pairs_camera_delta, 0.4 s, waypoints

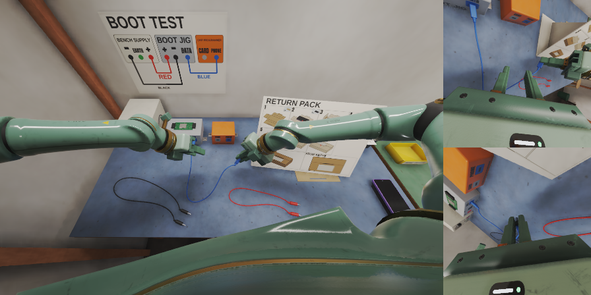R 74 42 585, -54 38 76, 71 69 16, 8. L -86 17 528, 54 25 80, 84 -10 -53, 32. Base. Head -13 55. Camera 602, 0 -57 -82

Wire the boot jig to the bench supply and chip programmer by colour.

R: position x=-65 y=-17 z=+1 rotation rx=+7.2 ry=-16.9 rz=+0.1 grip=-8 | L: position x=+0 y=+0 z=+0 | base forward=+0 left=+0 turn_left=+0.0
